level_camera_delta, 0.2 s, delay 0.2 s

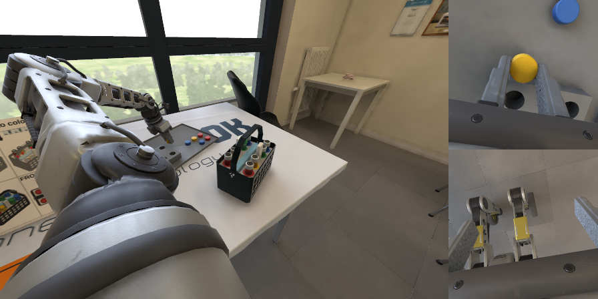R 369 144 -91, 0 100 0, 53 0 -85, 110. L -267 383 610, 17 95 26, 82 1 -57, 29. Base. Head 58 36. Camera 1191, 0 59 81, 100 0 0

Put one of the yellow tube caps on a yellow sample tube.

R500500500 L545448472499513499472 E500500
